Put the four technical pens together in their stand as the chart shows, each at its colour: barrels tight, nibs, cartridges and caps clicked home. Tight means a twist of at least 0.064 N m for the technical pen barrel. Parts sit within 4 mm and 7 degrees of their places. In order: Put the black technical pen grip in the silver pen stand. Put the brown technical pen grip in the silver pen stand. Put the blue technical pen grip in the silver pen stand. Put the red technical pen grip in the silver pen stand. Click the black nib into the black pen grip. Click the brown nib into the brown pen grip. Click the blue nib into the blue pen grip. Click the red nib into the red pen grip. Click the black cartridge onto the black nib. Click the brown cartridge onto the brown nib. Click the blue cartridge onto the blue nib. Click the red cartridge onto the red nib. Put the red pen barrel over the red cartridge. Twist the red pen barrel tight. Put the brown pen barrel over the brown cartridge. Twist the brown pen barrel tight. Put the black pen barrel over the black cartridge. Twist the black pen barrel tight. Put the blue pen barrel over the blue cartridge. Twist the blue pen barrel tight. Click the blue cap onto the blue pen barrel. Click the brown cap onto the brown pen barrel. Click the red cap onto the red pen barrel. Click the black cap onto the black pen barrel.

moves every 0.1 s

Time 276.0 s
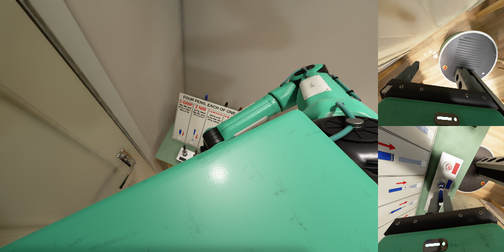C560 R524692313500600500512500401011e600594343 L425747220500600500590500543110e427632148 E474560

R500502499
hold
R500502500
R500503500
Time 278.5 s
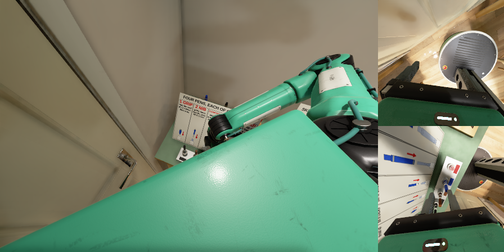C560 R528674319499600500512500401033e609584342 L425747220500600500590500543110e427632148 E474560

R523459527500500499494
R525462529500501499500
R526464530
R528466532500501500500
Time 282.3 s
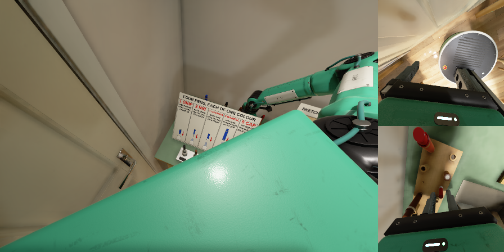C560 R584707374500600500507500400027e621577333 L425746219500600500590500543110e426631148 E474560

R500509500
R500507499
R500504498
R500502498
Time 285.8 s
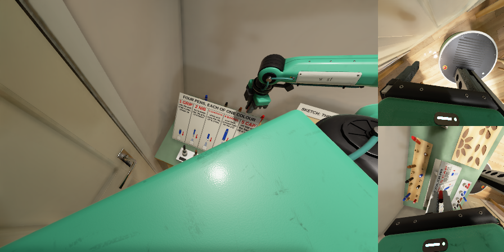C560 R563640347500600500509500400011e643555308 L425746220500600500590500543110e426632149 E474560

R472519459500499501500
R474525461
R475528461500499500500e484512527
R476529461500499500500
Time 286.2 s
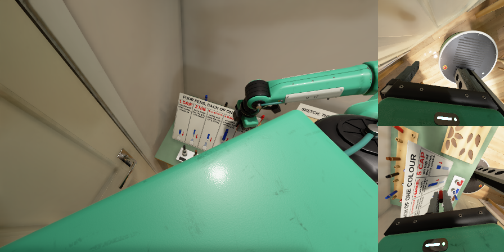C560 R552651330500600500510500401011e638560317 L425747220500600500590500543110e426632149 E474560

R477529463
R479532463499499500500
R481536464
R484539466500499500500e471531525
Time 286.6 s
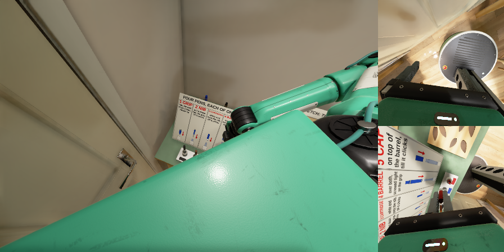C560 R544666315500600500511500401011e628570329 L425747220500600500590500543110e427632149 E474560

R487541470e471532521
R489541475
R493538483
R496530490
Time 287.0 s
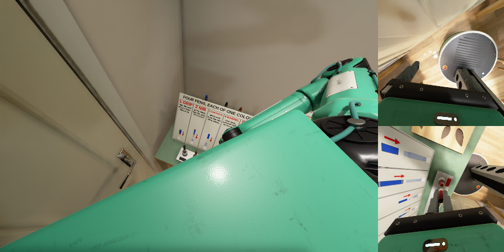C560 R540681307501600500512500401011e617583336 L425747220500600500590500543110e427632148 E474560

R497522495
R498516498
R499510499
R500506499
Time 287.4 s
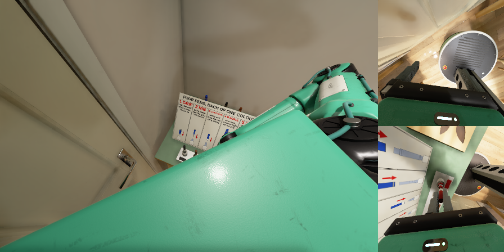C560 R539689306500600500512500401011e614588336 L425747220500600500590500543110e427632148 E474560

hold
hold
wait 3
R499500500
R499501500
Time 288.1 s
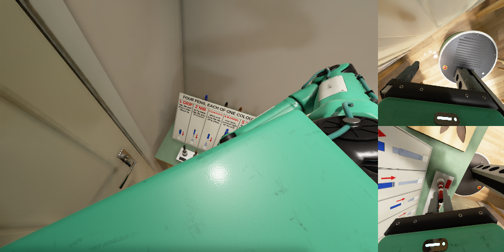C560 R539690306500600500512500401011e613589336 L425747220500600500590500543110e427632149 E474560

R499503500
R499503500500500501500
R500503500
R501502499
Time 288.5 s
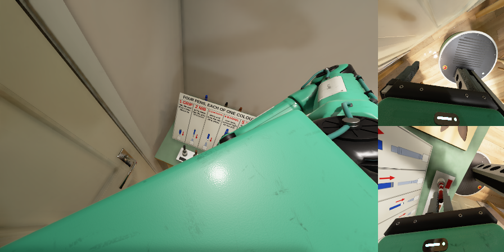C560 R539691307499600500512500401011e613589336 L425747220500600500590500543110e427632148 E474560

R500501498
hold
hold
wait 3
R500500499
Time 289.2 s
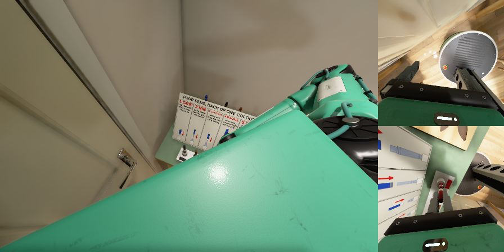C560 R539691306499600500512500401011e613589336 L425747220500600500590500543110e427632148 E474560

hold
R500501499
hold
R500501500
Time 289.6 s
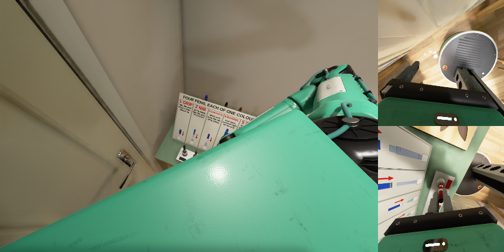C560 R539692307499600500512500401011e613590336 L425747220500600500590500543110e427632149 E474560

R500501500
R500501500
R500502499
R500503499
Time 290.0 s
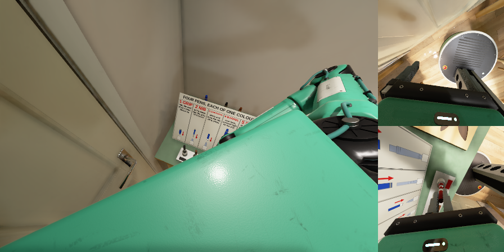C560 R539692307499600500512500401011e613590336 L425747220500600500590500543110e427632149 E474560

R500503499
R500503500e496501503
R500504500
R500504500
